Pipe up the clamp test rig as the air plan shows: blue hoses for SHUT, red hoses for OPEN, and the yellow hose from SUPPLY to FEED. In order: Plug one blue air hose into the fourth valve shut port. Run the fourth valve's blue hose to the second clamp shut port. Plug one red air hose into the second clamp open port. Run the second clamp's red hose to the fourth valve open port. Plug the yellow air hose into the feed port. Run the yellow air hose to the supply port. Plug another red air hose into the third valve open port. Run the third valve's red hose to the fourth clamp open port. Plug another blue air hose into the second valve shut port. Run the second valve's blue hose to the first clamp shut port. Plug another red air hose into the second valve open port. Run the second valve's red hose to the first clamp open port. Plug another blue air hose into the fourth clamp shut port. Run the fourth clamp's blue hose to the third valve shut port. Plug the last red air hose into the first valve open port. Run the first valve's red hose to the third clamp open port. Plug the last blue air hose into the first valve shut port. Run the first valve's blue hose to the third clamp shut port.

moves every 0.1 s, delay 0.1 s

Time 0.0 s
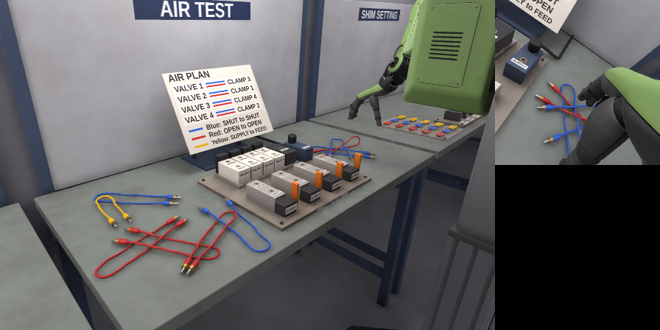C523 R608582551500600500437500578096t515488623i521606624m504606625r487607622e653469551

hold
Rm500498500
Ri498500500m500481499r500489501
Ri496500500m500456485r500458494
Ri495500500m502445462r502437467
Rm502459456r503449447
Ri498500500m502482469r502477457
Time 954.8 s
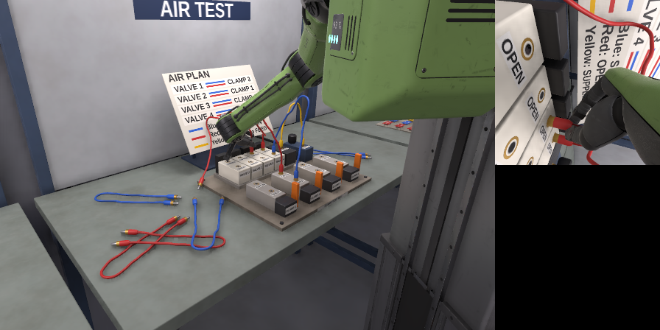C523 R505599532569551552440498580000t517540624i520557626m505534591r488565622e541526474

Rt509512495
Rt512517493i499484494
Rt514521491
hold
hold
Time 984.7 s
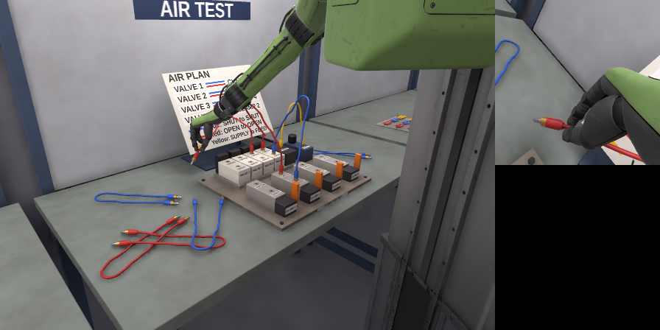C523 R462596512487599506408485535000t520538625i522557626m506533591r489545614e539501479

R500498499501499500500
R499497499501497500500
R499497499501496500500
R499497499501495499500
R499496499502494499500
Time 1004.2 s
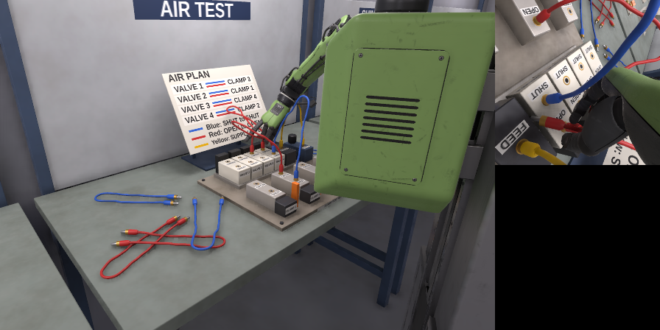C523 R520598542477590537439516422001t519532625i521562625m506533591r482645597e568510491

Rt500509500i500492500
hold
Rt500507499
hold
hold
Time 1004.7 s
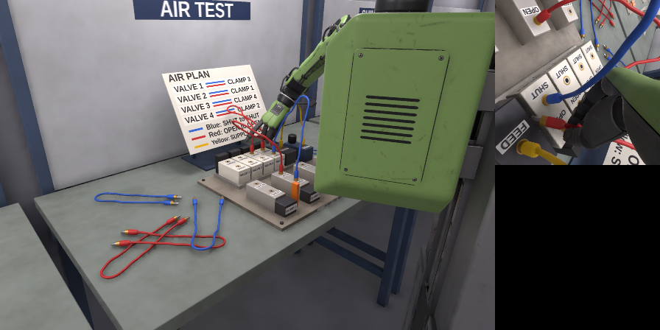C523 R520598542477590537439516422000t519538625i521556626m506533591r482645597e568510491

hold
hold
hold
hold
hold
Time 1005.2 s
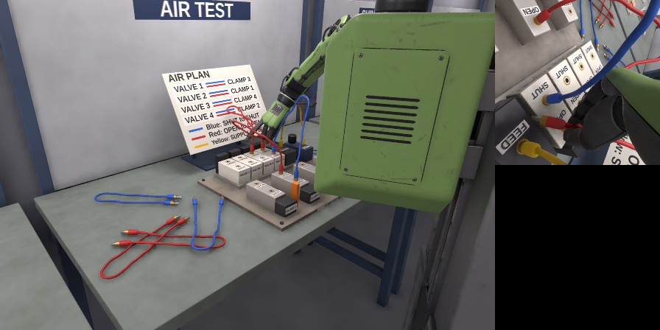C523 R520598542477590537439516422000t519538625i521555626m506533591r482645597e568510491

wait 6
Rt500495500i500507500
hold
Ri500505500
hold
hold
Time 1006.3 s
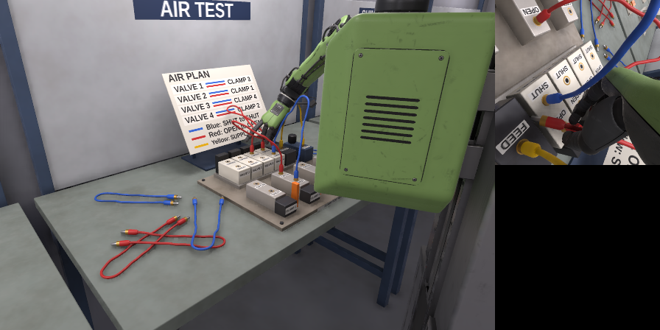C523 R520598542477590537439516422000t519533625i521561626m506533591r482645597e568510491

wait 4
R500500500
R500498500e501497500
R500497500
hold
hold
hold
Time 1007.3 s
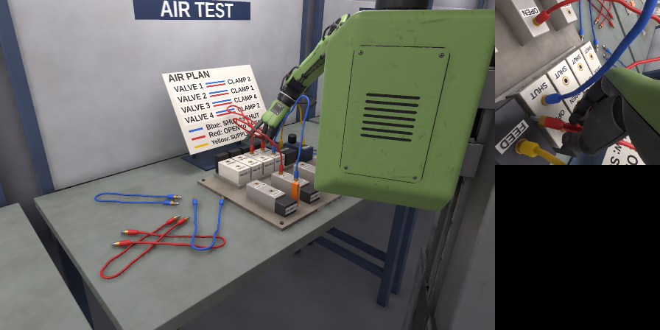C523 R520597542477590537439516422000t519533624i521561626m506533591r482645597e568509491

hold
hold
hold
Rt500507500i500493500
hold
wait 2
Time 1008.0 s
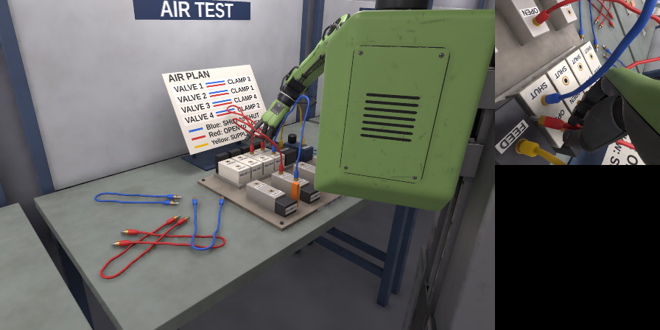C523 R520597542477590537439516422000t519537625i521556626m506533591r482645597e568509491

hold
hold
hold
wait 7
R500500500501499500500
R500500500502498500500
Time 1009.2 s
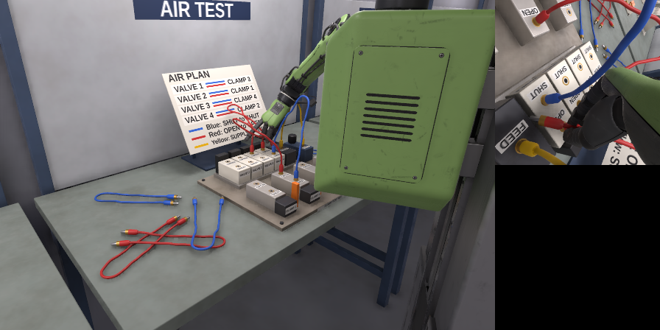C523 R520597542477590537439516422000t519538625i521556626m506533591r482645597e568509491

R500500499502496500500
R501500499501495499500
R501500499501494499500
R500500500502493499500
R500499500502492498500
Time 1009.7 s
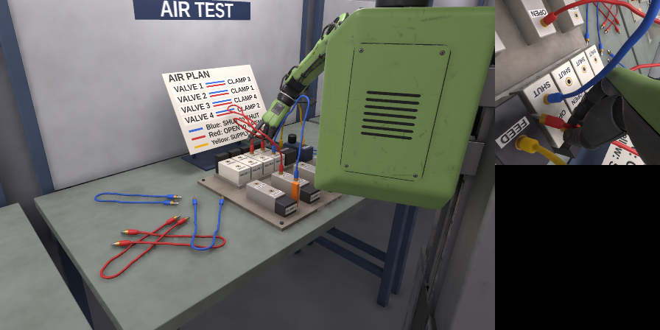C523 R520597542475589537445519419000t519538625i521556626m506533591r482645597e567508491

R501499500502492498500
R501499499501493499500
R500498499501493499500
R500497500501492498500
R500496500501492498500
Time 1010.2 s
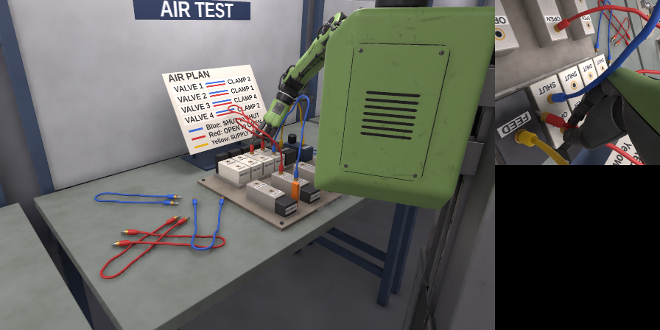C523 R521597542472589537458523412000t519538625i521556626m506533591r482645597e564508491

R498494500500493498500
R497492500500494498500
R497490501499497498500
R498490501498501498500
R499491500497504497500
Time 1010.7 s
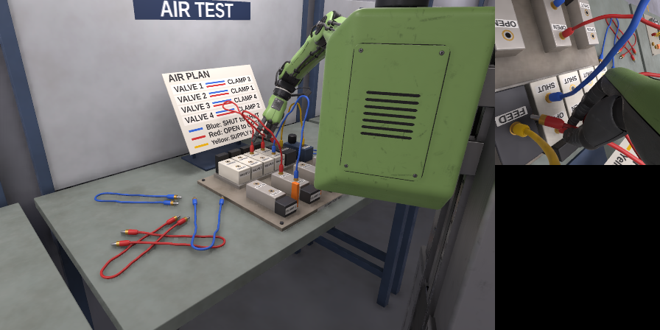C523 R520593542471590534469524408000t519538625i521556626m506533591r482644598e559507491

R499491500496505497500
R499491500496505497500
R499491500497504498500
R500492501497504498500
R500494501498503498500
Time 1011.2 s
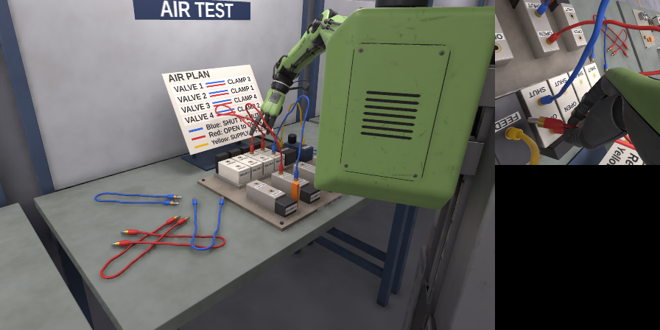C523 R519588542478593530463520409000t519538625i521556626m506533591r482644597e557506491

R500495500498502499500
R499496500499502499500
hold
R500499500500500500500
hold
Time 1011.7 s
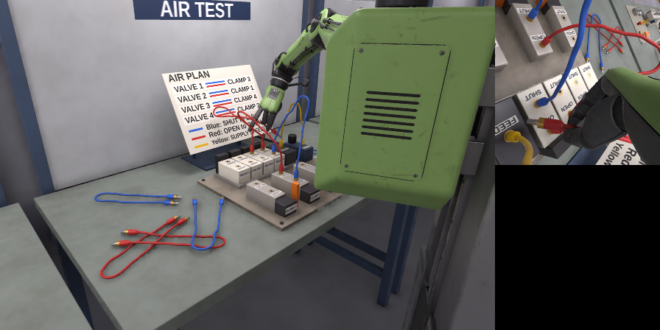C523 R519586542482594528459519411000t519538625i521556626m506533591r482644597e556505491

hold
R500500499
hold
hold
hold
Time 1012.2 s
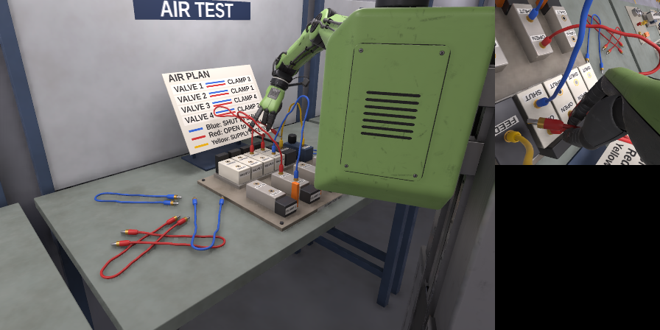C523 R520586542482594528459519411000t519538625i521556626m506533591r482644597e556505491

Rr502488511
Rr503487512
Rr503486512
Rr501485510
Rr500484509
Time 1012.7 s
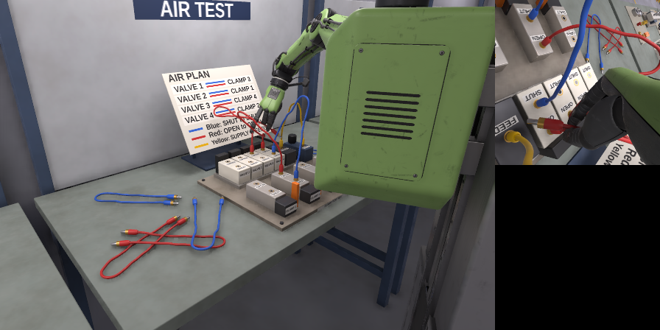C523 R520586542482594528459519411000t519538625i521556626m506533591r485630610e556505491

Rr500484508
Rr501484506
Rr501483505
Rr501483504
Rr501483503
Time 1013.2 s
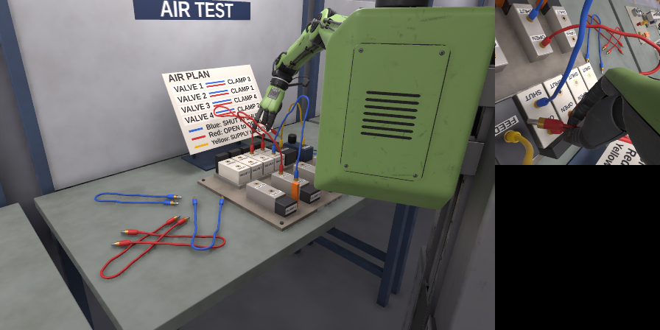C523 R520586542482594528459519411000t519538625i521556626m506533591r486603622e556505491

Rr501486501
Rr501491500
Rr501494499
Rr501495498
Rr500495498
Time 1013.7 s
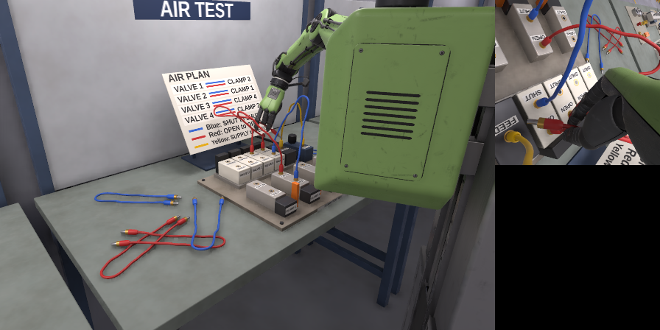C523 R520586542482594528459519411000t519538625i521556626m506533591r487585623e556505491

hold
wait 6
R500498500499500500500
R501496499499501501500
R502494499498501501500
R503493499498501501500
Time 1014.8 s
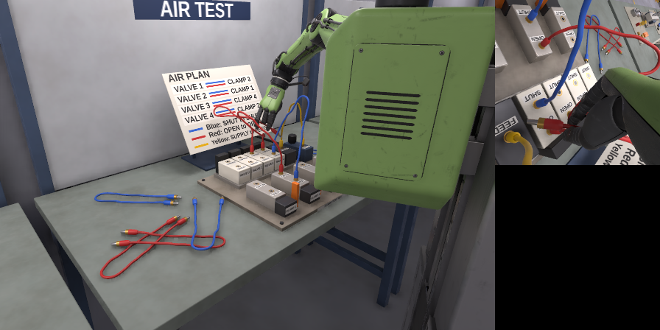C523 R520585542481594527459518411000t519538625i521556626m506533591r487581622e557505491

R504491499497502502500
R505489499496502503500
R506488499496502503500
R508488498495502502500
R509489497495502502500
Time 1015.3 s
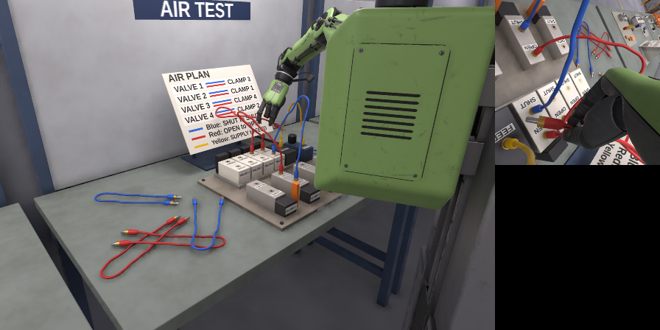C523 R522580542478595522455511411000t519538625i521556626m506533591r487581622e560505491

R510490497495502503500
R512491496494502503500
R513493496494502503500
R514495496495501503500
R514497497496501502500
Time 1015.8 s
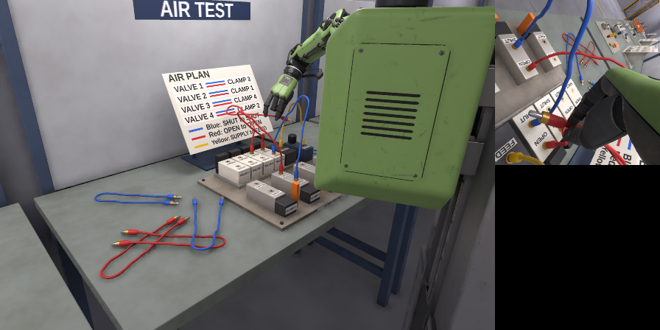C523 R528575540474596513452499412000t519538625i521556626m506533591r487581622e565506491

R514499499497502502500
R514500500498502502500
R514502499498501502500
R514503498498500502500
R514504497498500502500
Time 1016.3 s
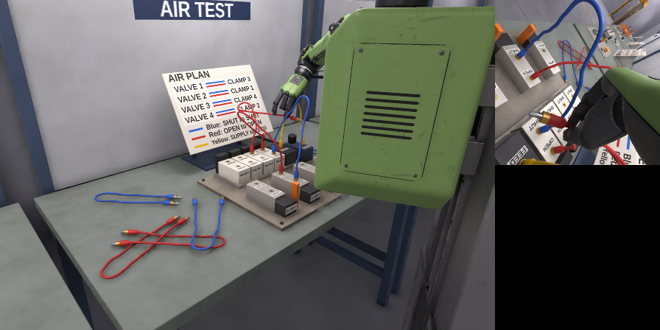C523 R535575539470595509450492414000t519538625i521556626m506533591r487581622e570509491

R513505496
R513505496498499502500
R514505496499499502500
R514505497500498502500
R514505497500498502500
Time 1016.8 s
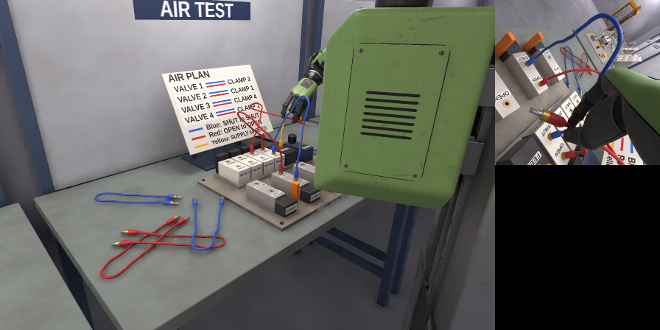C523 R543577537467594506451488414000t519538625i521556626m506533591r487581622e574512491

R513506497501498503500
R513507498501498503500
R513507499502498502500
R512507499502498501500
R512509499502498501500
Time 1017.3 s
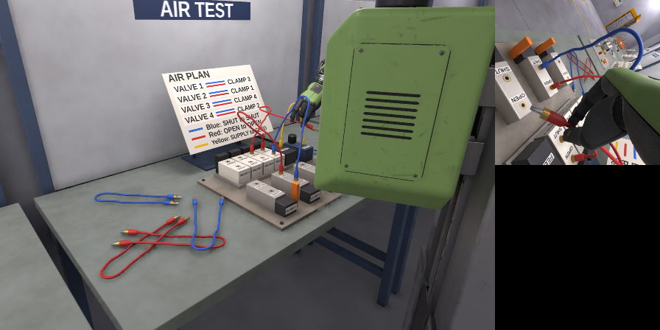C523 R550581536462592506455487412000t519538625i521556626m506533591r487581622e578516490

R511510499503498501500
R510510500503498501500
R510510500503498500500
R509510500503498500500
R508509500503498500500
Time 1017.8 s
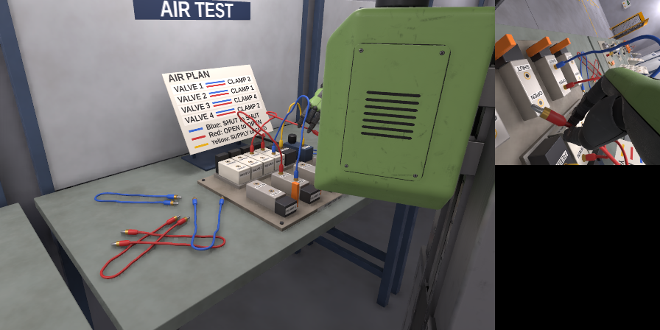C523 R556586536460591510458492410000t519538625i521556626m506533591r487581622e581518489

R507508500503498500500
R507508500503498500500
R506507500503499500500
R505505500502499499500
R504504500502499499500
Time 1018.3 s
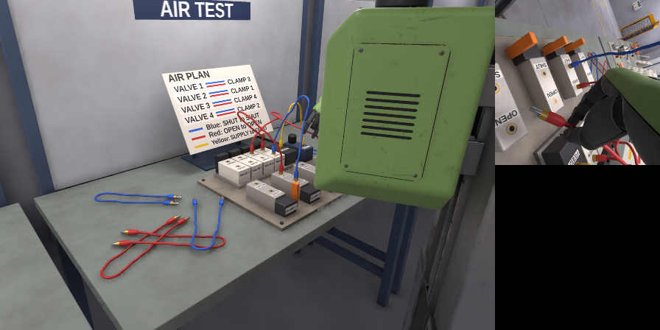C523 R560591536459590514461497408000t519538625i521556626m506533591r487581622e583519489

R503504500
R503503500501499500500
R503502500501499500500
hold
hold
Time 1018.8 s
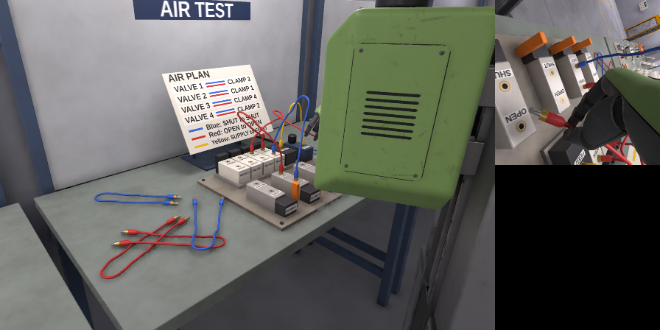C523 R562593536460590516463500407000t519538625i521556626m506533591r487581622e583520489

hold
R498501500499501499500
R497502500499502498500
R496503499498504497500
R495504499497505496500
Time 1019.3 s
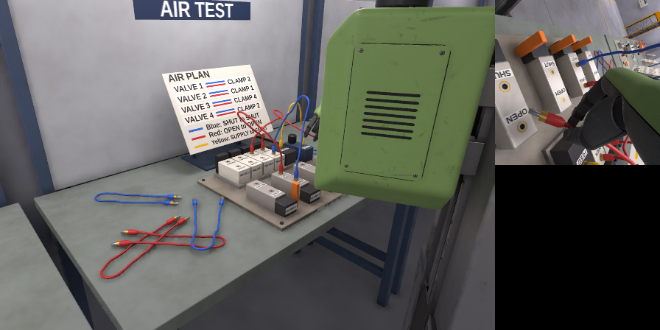C523 R561594536462591516461499408000t519538625i521556626m506533591r487581622e583520489

R493504499497505496500
R492504499497506495500
R491505499496507495500
R491505499496508495500
R491505499496508494500
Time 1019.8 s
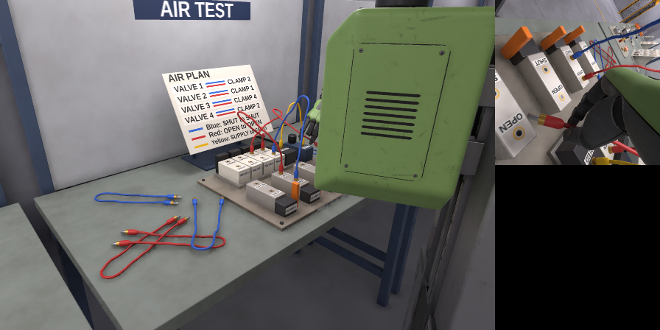C523 R558596536472595513450498414000t519538625i521556626m506533591r487581622e581519489

R491505498496508494500
R491505498496508495500
R491505498496508495500
R492505497496507495500
R492505497497507495500
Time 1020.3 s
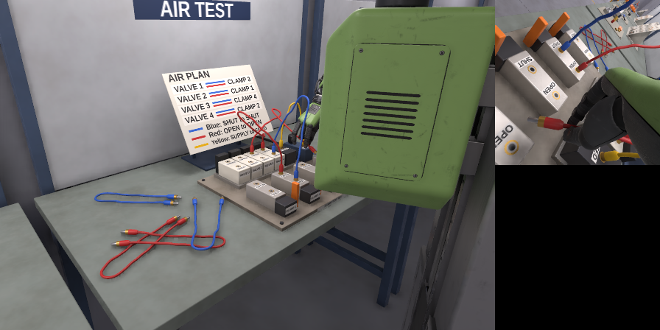C523 R553600535485598510437498423000t519538625i521556626m506533591r487581622e579517490

R493504498497507496500
R494503498497506496500
R495503498498505497500
R495502498498504498500
R496501498499503498500
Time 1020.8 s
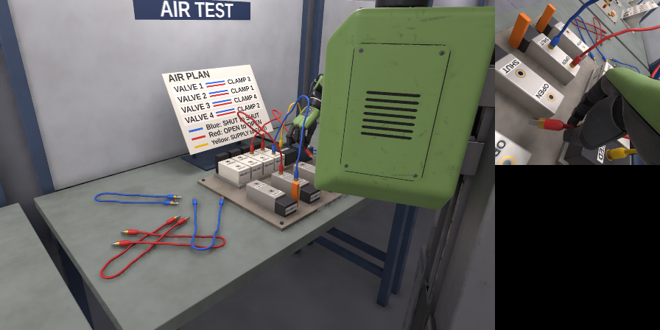C523 R550602533493600506428499430000t519538625i521556626m506533591r487581622e577516490

R498501499499502498500
R499501499
hold
hold
Rr500493500
Rr499491502
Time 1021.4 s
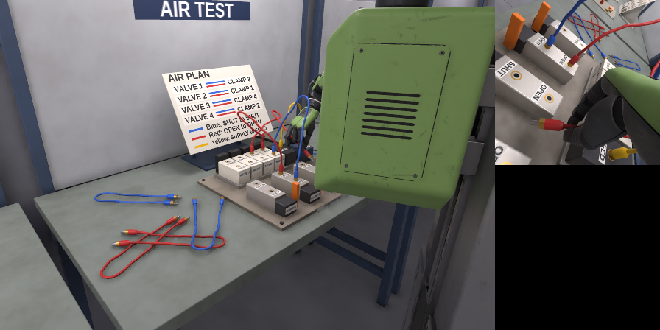C523 R549602533495600505426500432000t519538625i521556626m506533591r487581622e576516490

Rr499484497
Rr500484496
Rr501485495
Rr501487496
Rr501488496
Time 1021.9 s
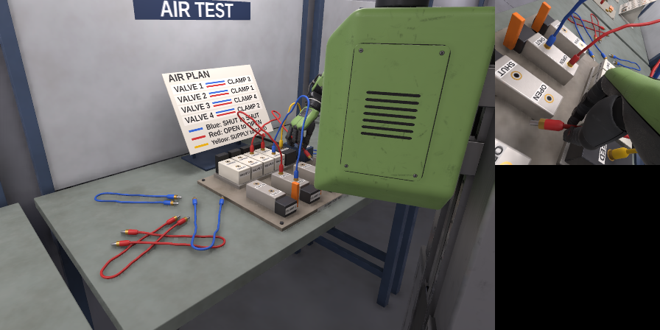C523 R549602533495600505427500432000t519538625i521556626m506533591r487560618e576516490

Rr502489496
Rr502491497
hold
hold
hold
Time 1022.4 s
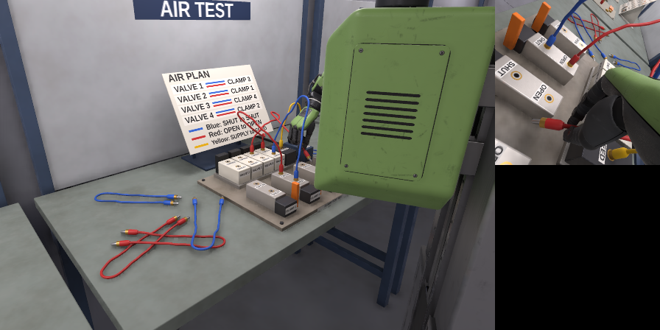C523 R549602533495600505427500432000t519538625i521556626m506533591r489546614e576516490

hold
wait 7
R500498500
R500492500e501494500
R500485500e501485500
R500478499e500480500
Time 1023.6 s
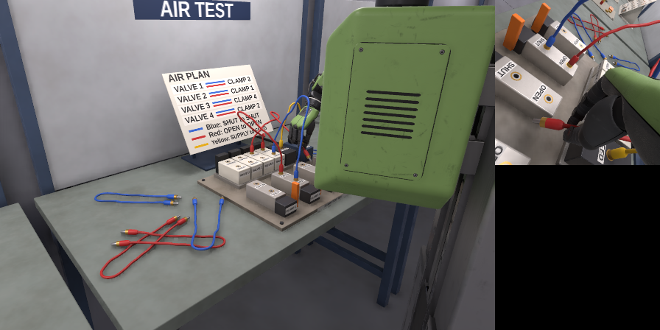C523 R549601533495600505427500432000t519538625i521556626m506533591r489545614e576515490

R500473498e500478500
R500473499e500477500
R500475499e500478500
R500477499e500478500
R500477499501501500500e500478500
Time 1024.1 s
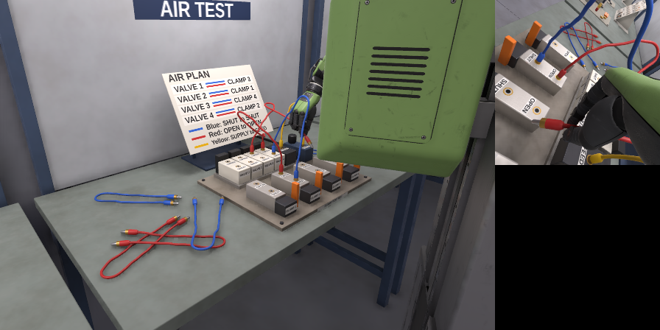C523 R549588533495600504427499432000t519538625i521556626m506533591r489545614e576503490

R500477498e501479500
R500477498e500478500
R500481498e501479500
R500487499e501483500
hold
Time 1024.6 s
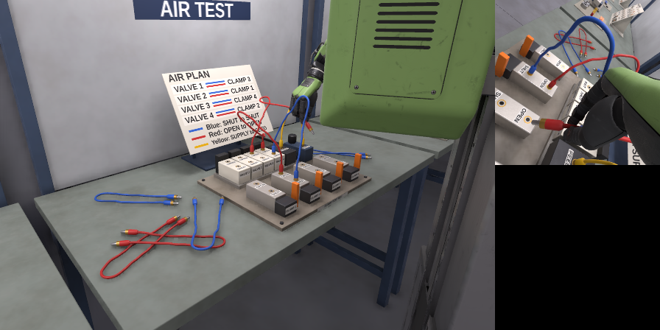C523 R549576533495600504426499432000t519538625i521556626m506533591r489545614e576490490

hold
hold
hold
hold
hold
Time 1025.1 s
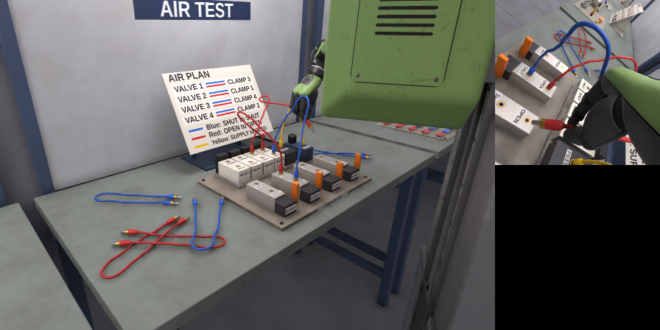C523 R549575533495600505426500433000t519538625i521556626m506533591r489545614e576489490

R501499500500500501500
R503500500501500503500
R504501501501500505500
R505501501502501505500
R506501501503501506500
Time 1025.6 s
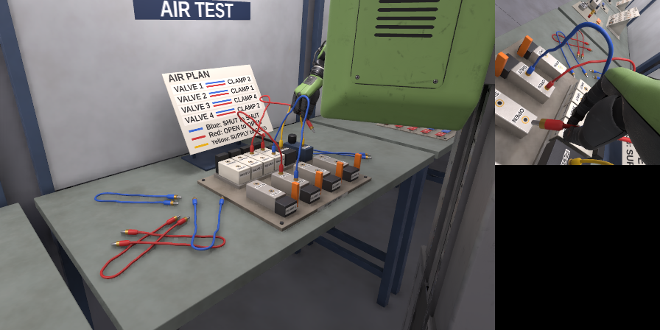C523 R550575533490599506426497433000t519538625i521556626m506533591r489545614e578490490

R507502500503500508500
R510504501504500509500
R512505502505500509500
R512506502506500510500
R511506501506499510500
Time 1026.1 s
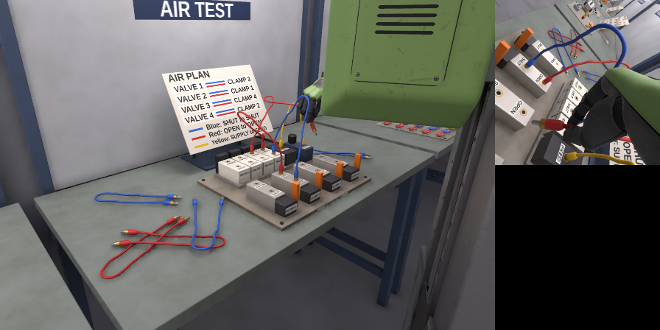C523 R555577534475596514427490433000t519538625i521556626m506533591r489545614e586494487

R511507501507499509500
R511508501508499508500
R511508501508499508500
R512509501508499508500
R511510500509499508500
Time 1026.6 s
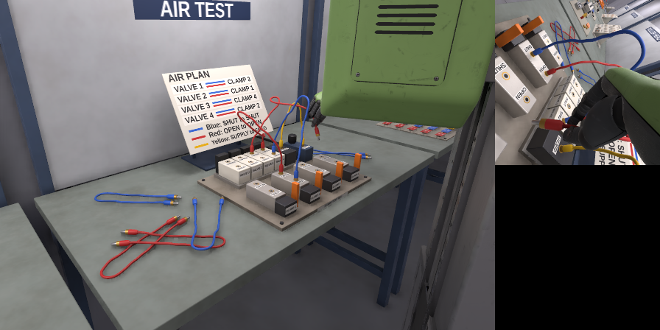C523 R560581535459588526430488430000t519538625i521556626m506533591r489545614e594501484

R511511500509499507500
R510511500509500506500
R509512500509500506500
R508512500508501505500
R507511500507501504500
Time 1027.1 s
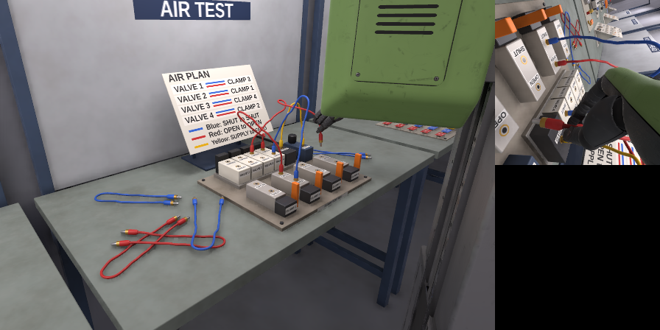C523 R566587536449576540432492427000t519538625i521556626m506533591r489545614e600509479

R506510499506501503500
R504509499506501503500
R503508499505501502500
R503507499504501501500
R502505500503500501500
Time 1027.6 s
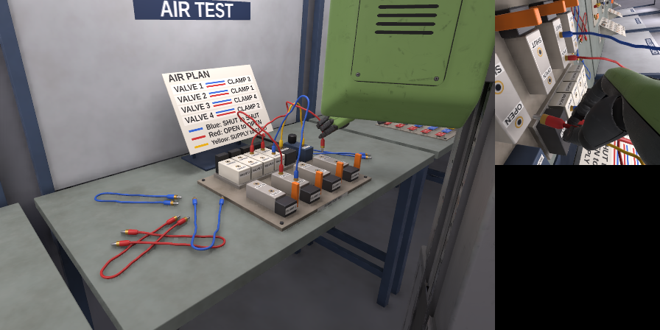C523 R568591536446569548431496428000t519538625i521556626m506533591r489545614e602515475

R501503500502500501500
R501503500502501501500
R501503499502501501500
hold
hold
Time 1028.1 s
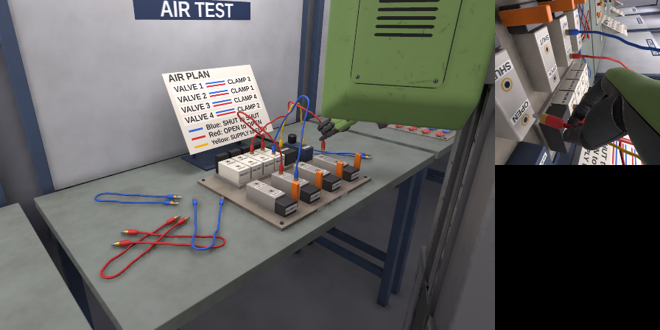C523 R569593536445566551430497428000t519538625i521556626m506533591r489545614e603518474

hold
R500500500502500500500
R501501499503499501500
R501501498504498501500
R500502499505497501500
